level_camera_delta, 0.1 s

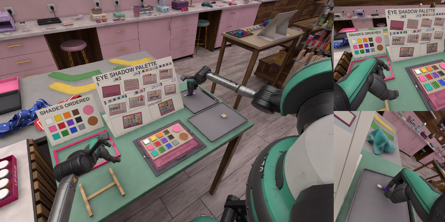R 162 635 903, 0 100 0, -23 0 97, 0, tips 15 37 124, 16 56 126, 7 43 68, -10 40 60, -21 40 54. L -189 551 392, 46 82 34, 60 0 -80, 45, tips 15 -6 124, 15 -87 126, 6 -44 74, -10 -40 66, -22 -39 59. Base. Camera 658, 2 66 75, 100 -3 0

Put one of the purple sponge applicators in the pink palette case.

R500483498500499500500t500508498i501492498m500500497r500501499l500501498 L500500500t500500500i500500500m500500500r500500500l500500500
